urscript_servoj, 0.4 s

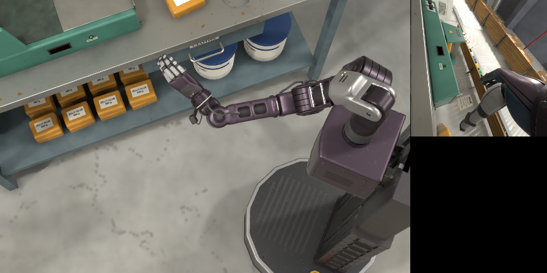R joints 18 6 -38 83 -92 -59 57, 586 -111 940, 70 -69 -20, 55 33 76, 81, tips 13 -10 103, 18 89 104, 3 90 105, -11 90 102, -24 88 86. Torso joints 698. Camera 147 504 2571, 15 -27 -95, -91 -41 -3
servoj([0.3200, 0.1122, -0.6659, 1.4439, -1.6066, -1.0223, 0.9905])
rq_move(0)
set_thumb([0.013, -0.010, 0.103])
set_index([0.018, 0.089, 0.104])
set_middle([0.003, 0.090, 0.105])
set_ring([-0.011, 0.090, 0.102])
set_little([-0.024, 0.088, 0.086])
set_torso([0.698])

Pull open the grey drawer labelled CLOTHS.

servoj([0.1170, 0.0302, -0.3758, 1.4522, -1.4202, -1.0701, 1.3552])
